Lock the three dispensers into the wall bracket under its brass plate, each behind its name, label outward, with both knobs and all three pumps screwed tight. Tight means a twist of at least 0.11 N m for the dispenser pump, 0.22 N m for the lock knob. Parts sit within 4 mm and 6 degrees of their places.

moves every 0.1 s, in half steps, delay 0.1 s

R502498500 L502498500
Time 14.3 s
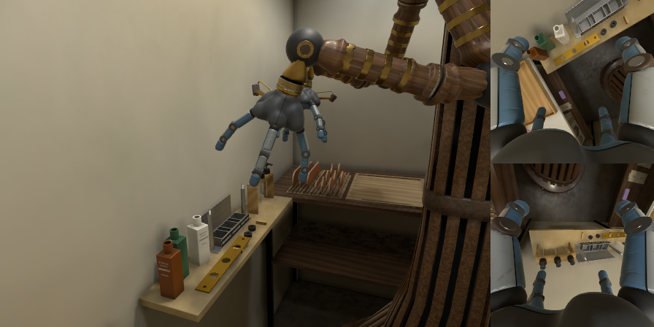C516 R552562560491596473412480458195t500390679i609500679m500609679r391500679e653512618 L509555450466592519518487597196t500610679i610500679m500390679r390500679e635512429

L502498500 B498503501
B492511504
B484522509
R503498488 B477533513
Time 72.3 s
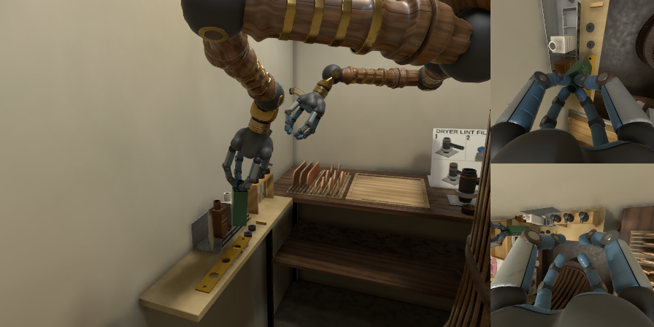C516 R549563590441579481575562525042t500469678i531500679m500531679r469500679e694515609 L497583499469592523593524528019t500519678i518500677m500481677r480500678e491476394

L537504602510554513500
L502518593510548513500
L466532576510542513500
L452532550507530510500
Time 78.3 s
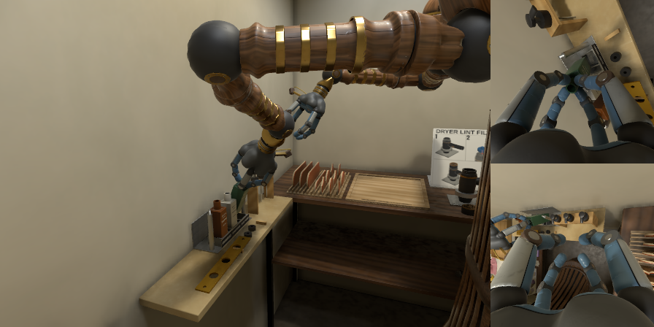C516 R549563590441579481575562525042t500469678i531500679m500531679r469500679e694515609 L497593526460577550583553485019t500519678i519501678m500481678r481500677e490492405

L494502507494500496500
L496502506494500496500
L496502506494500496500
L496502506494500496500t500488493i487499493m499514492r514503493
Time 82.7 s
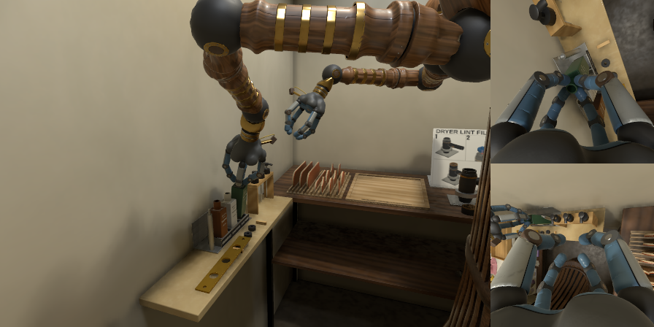C516 R549563590441579481575562524042t500469678i531500679m500531679r469500679e694515609 L493593528480590538596526489018t500519678i519500677m500481678r480500678e491480411

L503504492
L506502489
L507500486
L506500489
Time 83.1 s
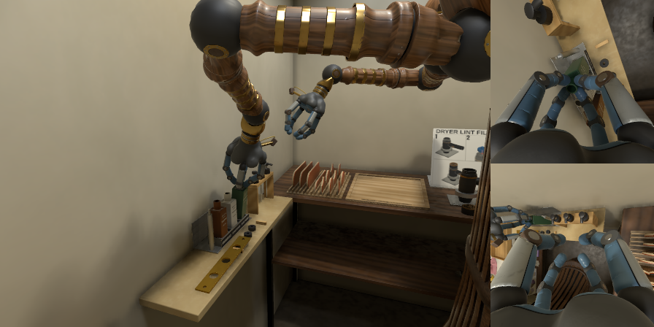C516 R549563590441579481575562524042t500469678i531500679m500531679r469500679e694515609 L494594527480590538596526489018t500519678i519500677m500481678r480500678e491481409

L500502496497500499500t500488493m499514492r515502492
L497504503495500498500
L496504506494500496500
L497504508494500496500e504496529
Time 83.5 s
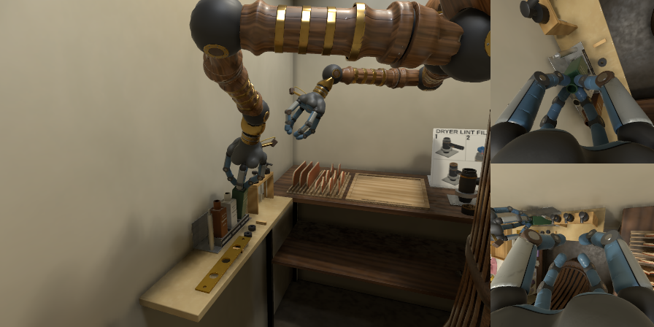C516 R549563590441579481575562524042t500469678i531500679m500531679r469500679e694515609 L494595527481592535596525488018t500519678i518500677m500481678r480500678e491481412

L496502506495500498500i488498494
L496502506495500498500
L496504506495500498500
L496504506495500498500
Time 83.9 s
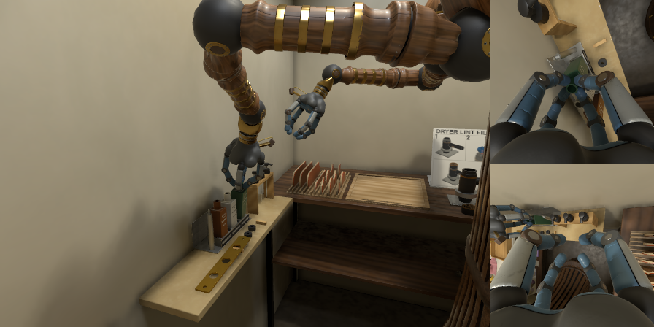C516 R549563590441579481575562524042t500469678i531500679m500531679r469500679e694515609 L493597529483593531597522487018t500518678i518500677m500481678r480500678e492480416

L496504506495498498500
L496504506495500498500
L497502508495500498500
L496502506495500498500
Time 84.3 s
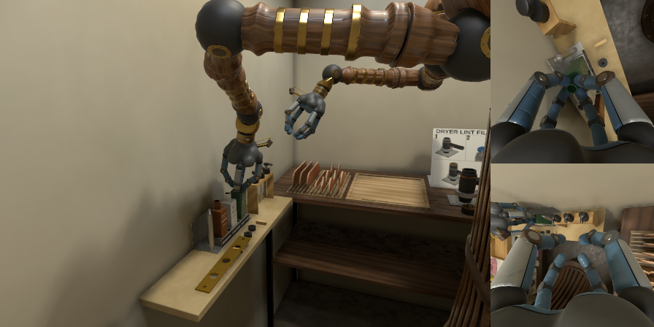C516 R549563590441579481575562524042t500469678i531500679m500531679r469500679e694515609 L491598531485595527597520486018t500518678i518500677m500481678r480500678e492481420

L496504506495500498500
L498506505497498497500
L498506505497498499500
L499506503497500499500
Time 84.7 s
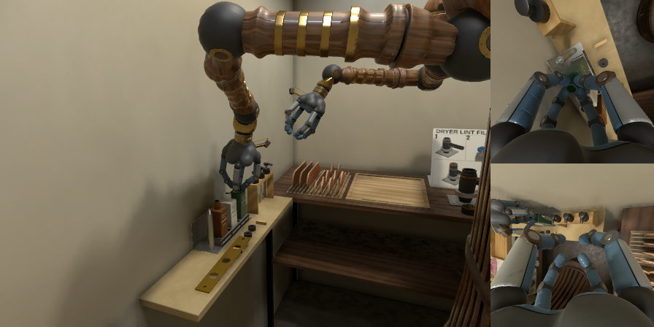C516 R549563590441579481575562524042t500469678i531500679m500531679r469500679e694515609 L491599532486596524597517486018t500518678i518500677m500481678r480500678e493482424

L499506503497500499500
L499508503497500499500t499488493i488499494m500515492r516503491
L499508503
hold
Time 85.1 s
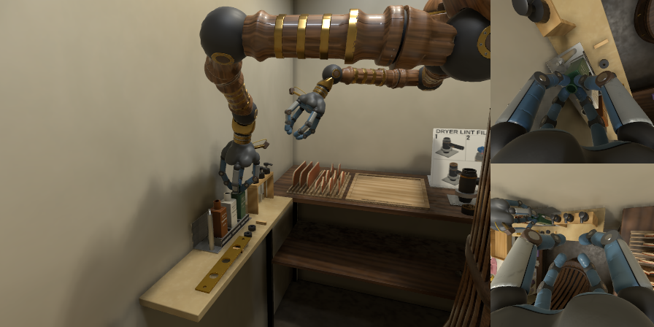C516 R549563590441579481575562524042t500469678i531500679m500531679r469500679e694515609 L490601533487597521598516485018t500518677i519500677m500481678r480500678e493484426

L499498498500500500500
L501498497
hold
Lt499491495i491500496m500511494r512502494
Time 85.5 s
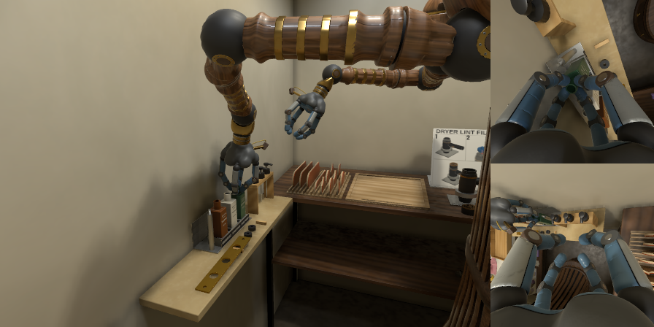C516 R549563590441579481575562524042t500469678i531500679m500531679r469500679e694515609 L490602534488597521598516485018t500518677i519500677m500481678r481500677e493484426

L501498497502500504500t500497498i497500498m500504498r504501498
L501496497502500505500t500501500i501500500m500499500r499500500
L502492495t500501500i501500500m500499500r499500500
L503486492502500504500t500502500i502500500m500498500r498500500
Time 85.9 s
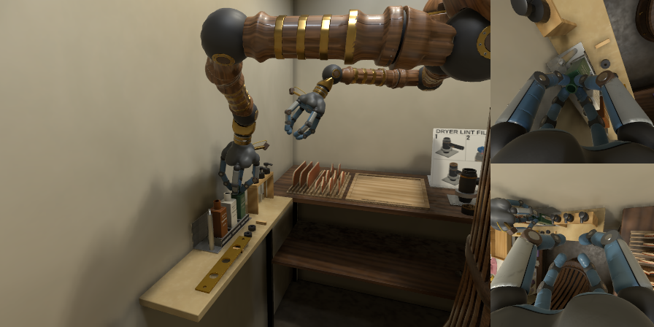C516 R549563590441579481575562524042t500469678i531500679m500531679r469500679e694515609 L490601534485596522597518485021t500520678i520500678m500479678r479500678e493483426

L506466489t500502500i502500500m500498500r498500500
L510442484m500499499r499500499
L510420482499496498500t500507500i507500500m500493500r493500500
L507414473498490495500t500513501i513500501m500487501r487500501
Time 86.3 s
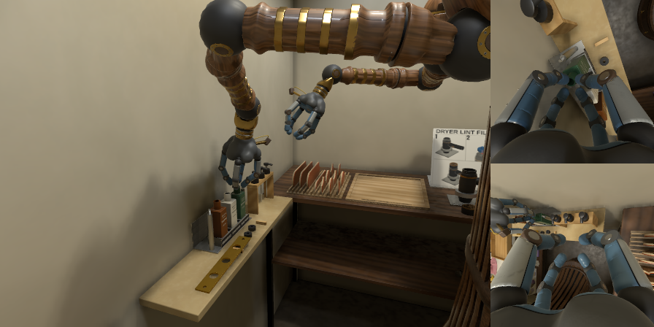C516 R549563590441579481575562524042t500469678i531500679m500531679r469500679e694515609 L491592532484596522597519486025t500522678i522500678m500477678r477500678e494475422

L496438438496482491500t500518501i518500501m500482501r482500501
L487468403494478487500t500519501i520500501m500480501r480500501
L481488384494476487500t500516500i518500500m500483500r483500500e495476417
L479498380492474488500t500510500
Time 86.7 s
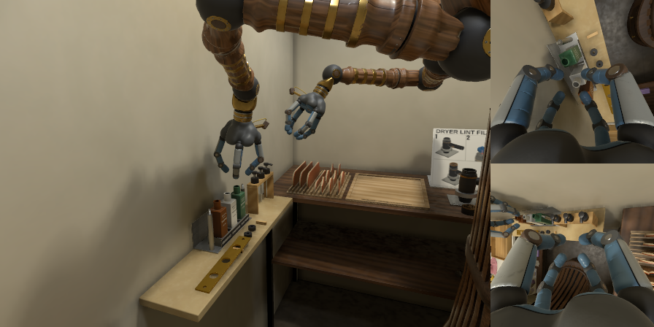C516 R549563591441579481575562524042t500469678i531500679m500531679r469500679e694515609 L491581520487597519599514496060t500540679i539500679m500461679r461500678e493468412

L482500381492476488500t500505500r494500500
L482500383492476488500
L482500383491476489500
L483504385491476489500
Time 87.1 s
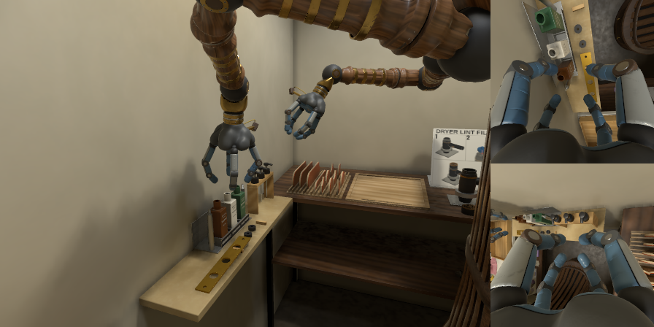C516 R549563590441579481575562524042t500469678i531500679m500531679r469500679e695515609 L486581491493599511598505517081t500550679i550500679m500450679r450500679e494462388

L483528394491476491500
L487558412492480493500
L491588447495486494500
L497606479497492497500
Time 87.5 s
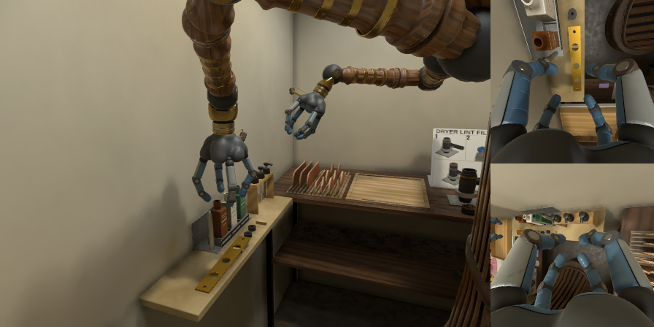C516 R549563590441579481575562524042t500469678i531500679m500531679r469500679e694515609 L483590470498600505595500532081t500550679i551500679m500450679r449500679e494468377

L501614497497496499500
L502608499498496501500
L504584498
L503558497
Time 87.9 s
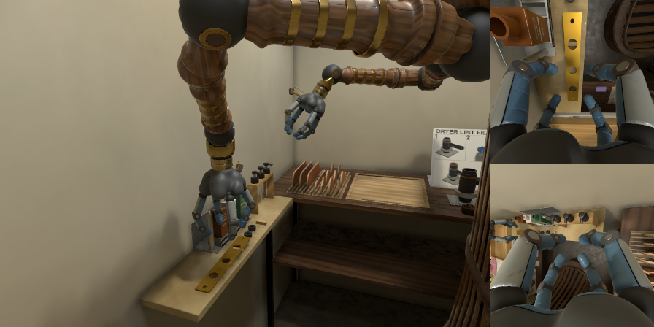C516 R549564591441579481575562524042t500469678i531500679m500531679r469500679e694515609 L483614469500600503593499536081t500550679i551500679m500450679r449500679e491484382

L501530497500500500500
L501508497
hold
L501498497501500502500
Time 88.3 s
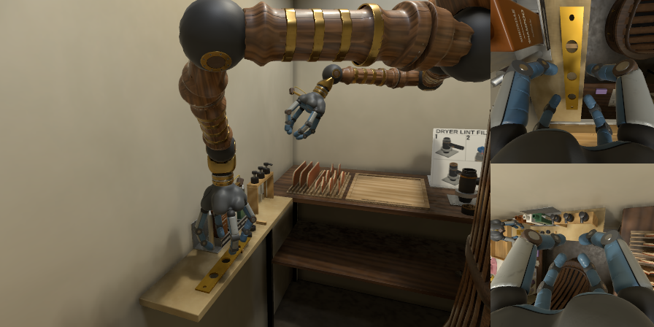C516 R549563590441579481575562525042t500469678i531500679m500531679r469500679e695515609 L483620469500600503593499536081t500550679i551500679m500450679r449500679e491486383

hold
hold
L501514497
L501532497
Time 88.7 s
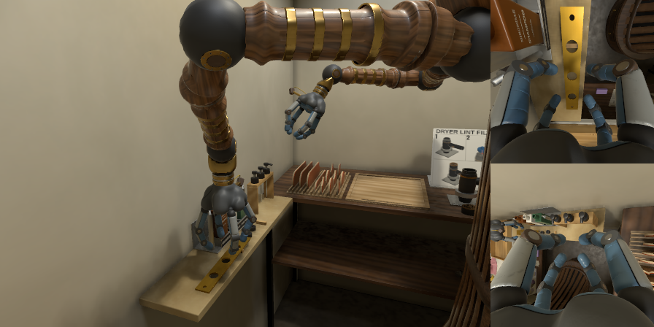C516 R549563590441579481575562524042t500469678i531500679m500531679r469500679e694515609 L483620469499600503593500536081t500550679i551500679m500450679r449500679e490487384

L502540499
L502538499
L501534497
L503528497
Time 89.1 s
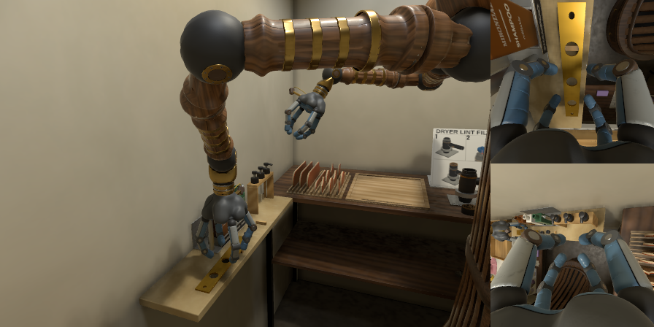C516 R549563590441579481575562524042t500469678i531500679m500531679r469500679e694515609 L482628469499600503593500536081t500550679i551500679m500450679r449500679e490494386

L501522497
L501516497
hold
hold
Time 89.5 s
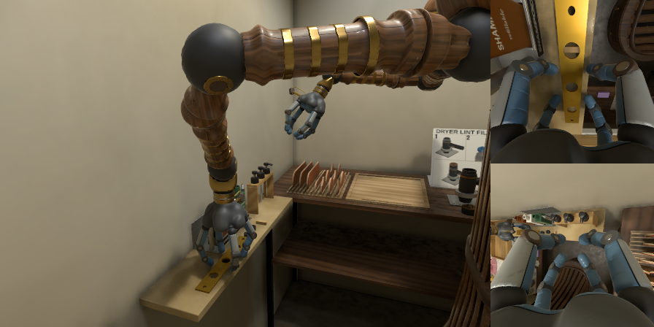C516 R549563590441579481575562524042t500469678i531500679m500531679r469500679e694515609 L483633469499600503593500536081t500550679i551500679m500450679r449500679e490496386

hold
Lt500497500i498500500m500502500r502500500
Lt500491500i492500500m500508500r508500500
Lt500488500i489500500m500512500r511500500
Lt500495500i489500500m500511500r511500500
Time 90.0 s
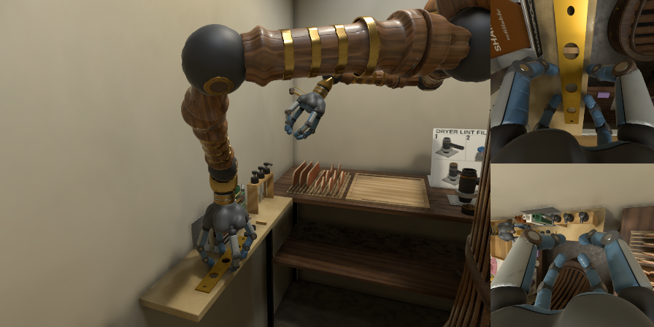C516 R549563590441579481575562524042t500469678i531500679m500531679r469500679e694515609 L483633469499600503593500536076t500547679i548500679m500452679r452500679e490496386

Lt500495500i495500500m500501500r505500500
L501500497t500498500i499501500m500501500r500499500
Lt500493498i494501498m499507498r505499498
Lt500490496i487501495m499515495r512500495
Lt500487495i483501493m499518493r516500494
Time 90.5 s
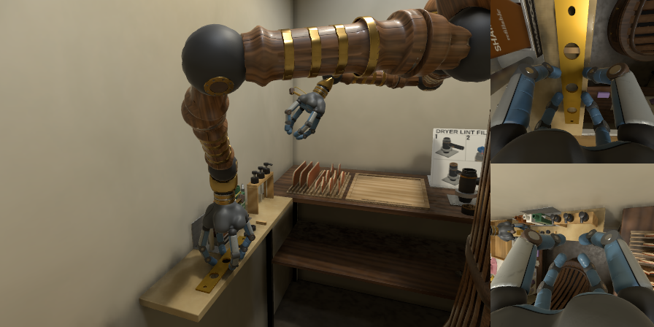C516 R549563590441579481575562524042t500469678i531500679m500531679r469500679e694515609 L483633469499600503593500536060t500539679i540499679m501460679r461501678e490496386

Lr514499495
Li487504495m497513495r511497496
Lt500489495i488506496r509496497
Li490507497m494509497
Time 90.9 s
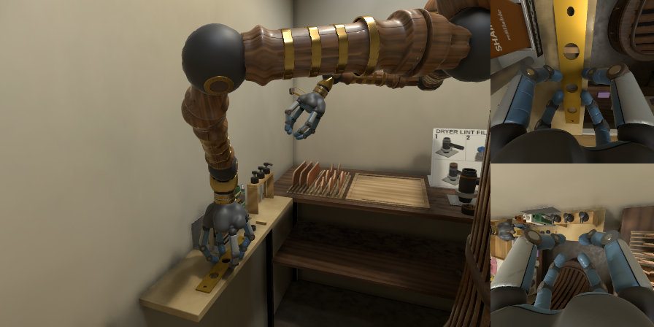C516 R549563590441579481575562524042t500469678i531500679m500531679r469500679e694515609 L483633469499600503593500536054t500538679i536496677m503465677r465502677e490496386

hold
Li490509496r509495497
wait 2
L501486497i490510496m493509497
L503468497
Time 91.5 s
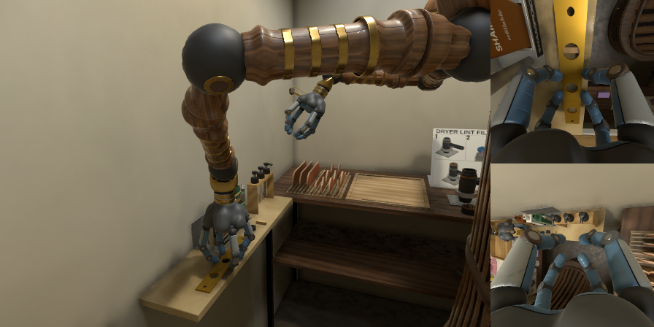C516 R549563590441579481575562524042t500469678i531500679m500531679r469500679e694515609 L483633469499600503593500536054t500538678i536497677m503465677r465502677e490496386

L508448494i491511496m492509496r509495496
L520436491
L550448484
L575468486498500501500t500489496m491509496r509494497
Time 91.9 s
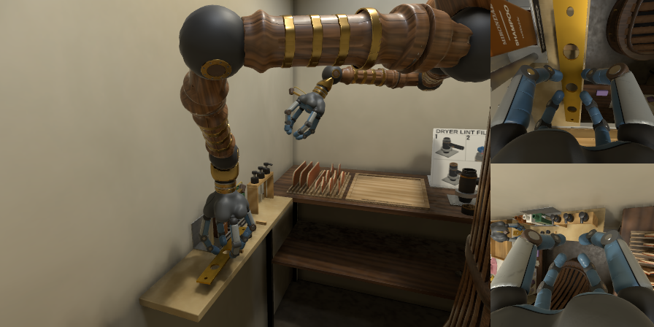C516 R549563590441579481575562525042t500469678i531500679m500531679r469500679e695515609 L485623468499600503593500536053t500537678i536497677m503465677r465501677e490488383

L576466512499500503500e500470529
L562456545499500503500e497470547
L547448565499500503500t500490496m490510496
L539446572497500503500
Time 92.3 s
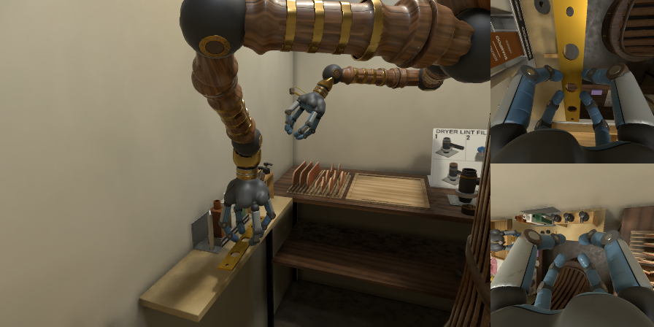C516 R549563590441579481575562524042t500469678i531500679m500531679r469500679e694515609 L501613473496600503593502536053t500537678i536497677m503465678r466501677e491479391

L535444572
L536444571499500503500
L534444570500500504500m489510495r508493496
L530446572500500504500
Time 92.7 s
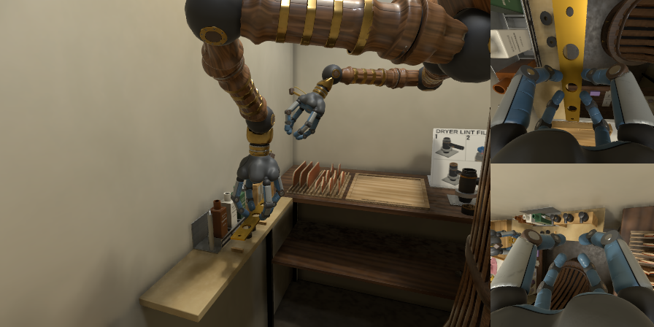C516 R549563591441579481575562524042t500469678i531500679m500531679r469500679e694515609 L507603488494600502593505536053t500537678i536497677m503465678r465501677e491475402

L511450574500500504500
L487456574
L454472563501502502500
L427488548
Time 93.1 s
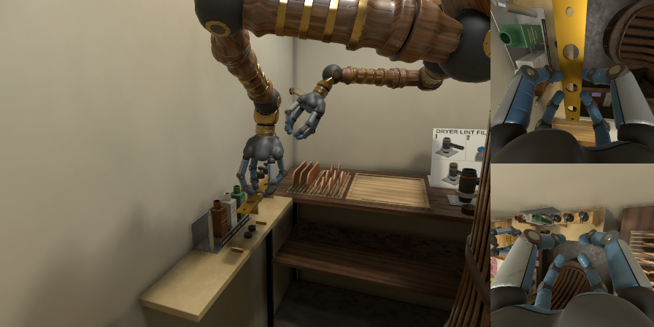C516 R549563591441579481575562524042t500469678i531500679m500531679r469500679e694515609 L508591507491600501593508536053t500537678i536497677m502465678r465501676e493471417

L414496539501500502500
L416498533
L432498528t501490496r508492497
L450496520
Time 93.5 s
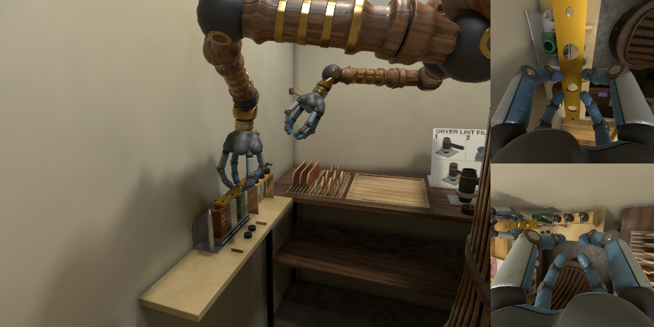C516 R549563590441579481575562525042t500469678i531500679m500531679r469500679e694515609 L490591515491600500593508536053t500537678i536497677m502465678r465501676e493476421

L475496509
L494498501
hold
hold
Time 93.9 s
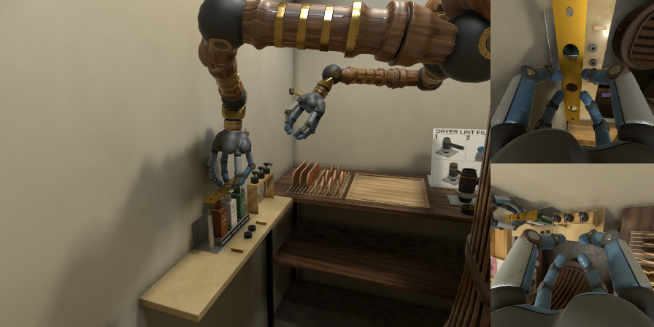C516 R549563590441579481575562524042t500469678i531500679m500531679r469500679e695515609 L485591518490600501593509536053t500537678i536497677m502464678r465501676e493477422

L498510501498500505500
L494522505493500510500t501490495m489511494r508491497
L495522504495502509500
L498516501
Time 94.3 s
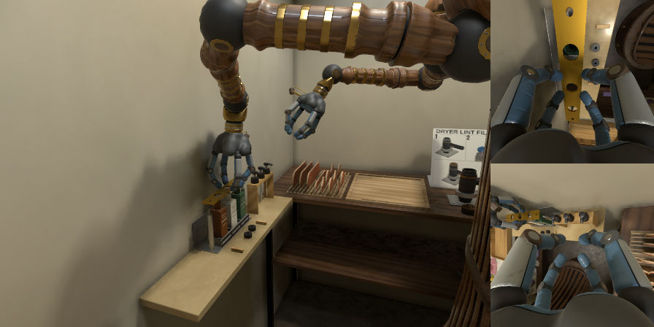C516 R549563590441579481575562524042t500469678i531500679m500531679r469500679e694515609 L484594519486599498593514535053t500537678i536497677m502464678r465501676e494478426

L500508496
hold
hold
hold
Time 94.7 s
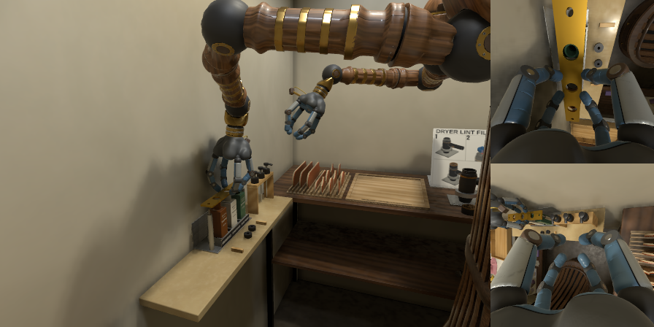C516 R549563590441579481575562525042t500469678i531500679m500531679r469500679e694515609 L483596519485599498593515535053t500537677i536497677m502464678r465501676e494479426

hold
L502498499500498500500
L502500499501498502500
L501504497
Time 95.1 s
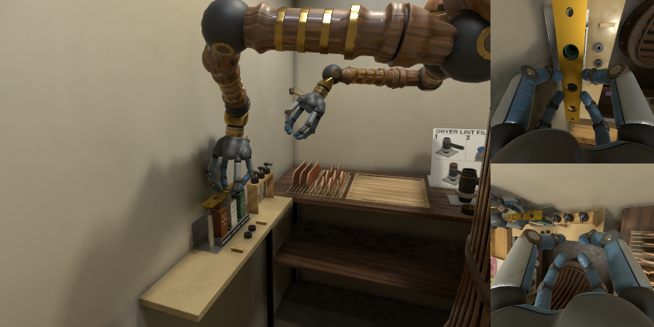C516 R549563590441579481575562524042t500469678i531500679m500531679r469500679e694515609 L483596519485599498592515535053t500537677i536497677m502464678r465501676e494479427

L503508497
L503510497
L501510497
L501508497
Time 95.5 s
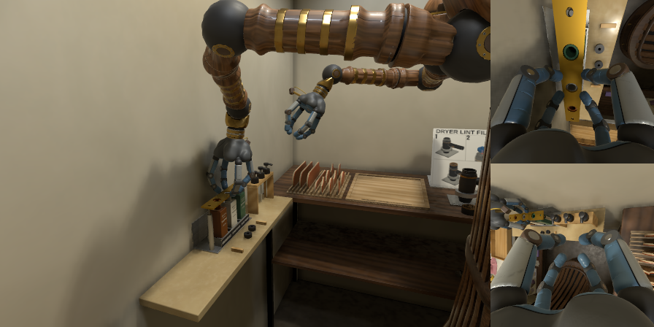C516 R549563590441579481575562524042t500469678i531500679m500531679r469500679e694515609 L483598519484599498592515535053t500537677i536497677m502464678r465501676e494480427

L503508497
L503508497
L501510497
L501510497
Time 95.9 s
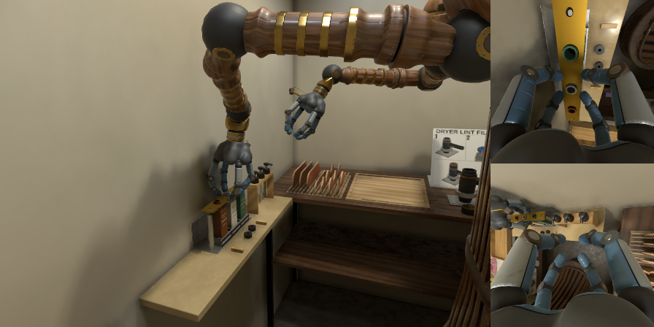C516 R549563590441579481575562524042t500469678i531500679m500531679r469500679e694515609 L484601519484599498592515535053t500537677i536497677m502464678r465501676e494482428

L501508497
L501508497
hold
hold
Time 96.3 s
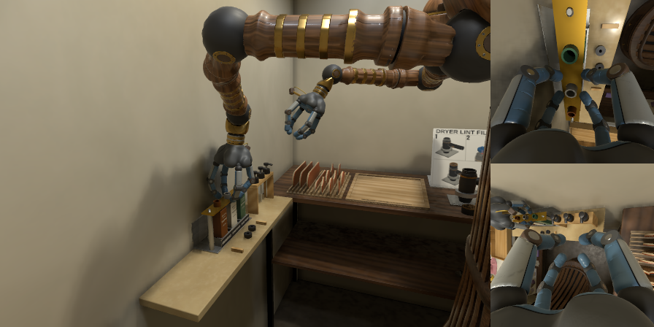C516 R549563590441579481575562524042t500469678i531500679m500531679r469500679e694515609 L483603519484599498592515535053t500537677i536497677m502464678r465501676e494483428

hold
L501498497t501492497i492509497m492511495r506493498
Lt500496499i497504499m496504498r503497499
L501500497t500501500i501500500m500499500r499500500
Lt500501500
Lt500502500i502500500m500498500r498500500
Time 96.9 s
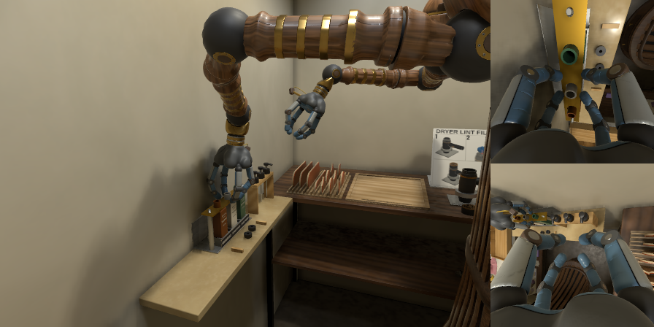C516 R549563590441579481575562524042t500469678i531500679m500531679r469500679e694515609 L483603519484599498592515535055t500537678i536497677m503463678r465501676e494483428

Lt500502500i503500500m500497500r497500500
Lt500505499i506501500m500494500r494500500
Lt500508500i509502501m499492500r490499501
Lt500507501i507503502m498493501r488499503
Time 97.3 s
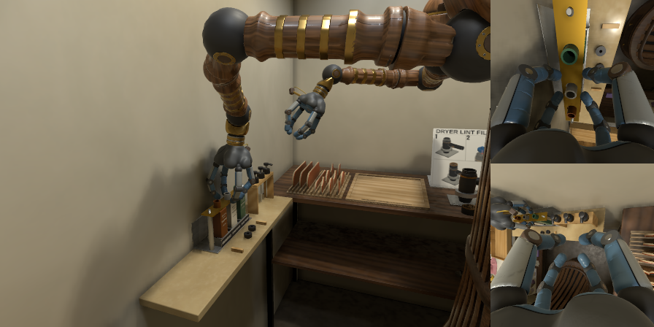C516 R549563590441579481575562524042t500469678i531500679m500531679r469500679e694515609 L483603519484599498592515535063t500542677i540497677m503459678r461501676e494483428

Li505502502
Lt500501501r497499501
Li501501500
Li501501500m499499500
L503490497r501500500
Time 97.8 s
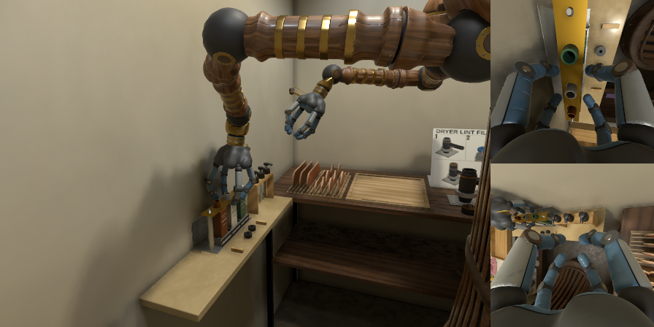C516 R549563590441579481575562524042t500469678i531500679m500531679r469500679e694515609 L483604519484599498592515535074t500547679i547500679m501454679r452500678e494483428

L503478497
L505460496
L504444494500498500500t500499500i499500500m500501500
L507434492506486504500t500495500i495500500m500507500r506500500
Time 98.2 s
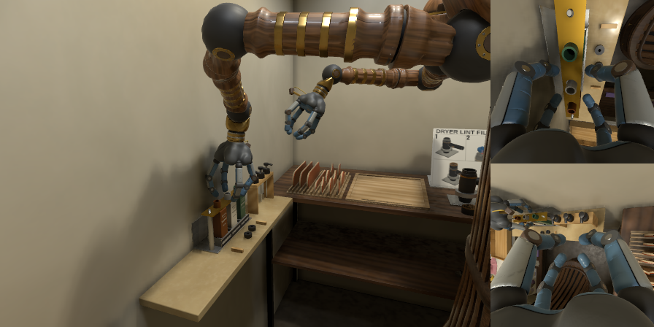C516 R549563590441579481575562524042t500469678i531500679m500531679r469500679e694515609 L484597519484599498592515536075t500547679i547500679m500453679r453500678e494478426

L511432491513474509500m500509500r510500500
L519450485519462513500t500495500i495500500m500505500r504500500
L527476477524454515500t500495500i495500500m500505500r504500500e491502460
L532490474527450516500t500495500i495500500r503500500e483534453
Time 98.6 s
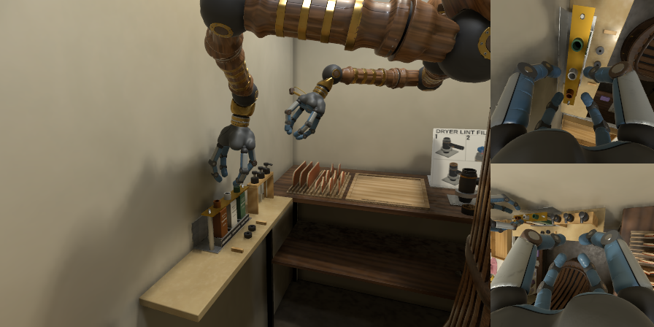C516 R549563590441579481575562524042t500469678i531500679m500531679r469500679e694515609 L486586518478597504583517553063t500542679i542500679m500460679r460500679e495469422

L531496475531450515500t500498499i497500499m500504499r504500499e487530462
L532500474534450513500t500500501i499500500m500501500r500501500
L536504473536450512500t500499499i498500499m500502499r502500499
L537502470538450511500t500494498i492500497m500508497r507500497
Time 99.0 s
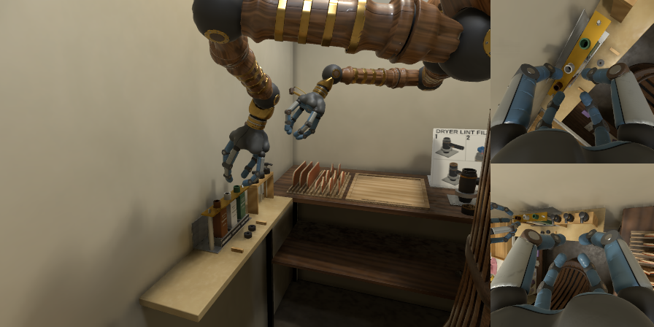C516 R549563590441579481575562525042t500469678i531500679m500531679r469500679e694515609 L493585512462591516551506586056t500539679i538500678m500463678r462500678e491476410

L537504470542450510500t500499500i499500501m500499501r501500501
L537508470545450508500t500499500i498500500m500502500r502500500
L537522470549450507500t500503502i504500502m500495502r497500502
L534542474549452507500t500502501r498500501
